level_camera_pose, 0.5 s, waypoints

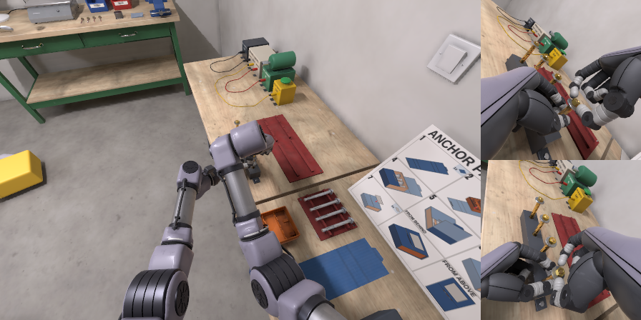R 45 559 455, 0 100 0, 36 0 93, 10, tips 16 29 109, 22 64 110, 5 44 74, -11 40 66, -27 38 60. L 44 585 456, 99 16 2, 2 0 -100, 2, tips 15 -39 124, 21 -55 125, 5 -57 126, -12 -43 56, -28 -40 51. Base. Head -16 52. Camera 1457, 0 78 62, 100 0 0
R511640364500600500536500593010t500500500i500500500m500500500r500500500l500500500 L511646364599516502502500400002t500500500i500500500m500500500r500500500l500500500 B500500500 E500500

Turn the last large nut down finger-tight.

R511640364500600500441500581010 L510647364599516502502500400000t502484494i500508497m500511494
